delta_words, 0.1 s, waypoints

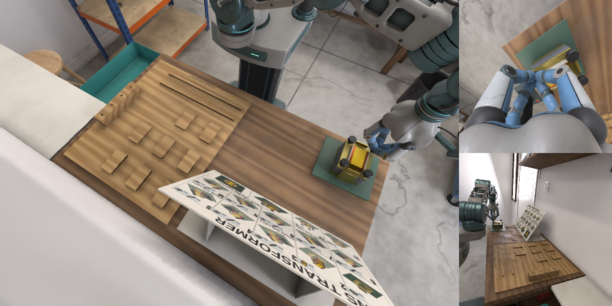R 405 518 261, 0 100 0, -96 0 29, 4, tips 0 -11 154, 12 0 154, 0 11 154, -11 0 154. Base. Camera 617, 1 91 42, 100 -1 0

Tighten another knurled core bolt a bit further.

R right 0 cw 1 open 23t500489503i512500503m500512503r488500503 B500500501
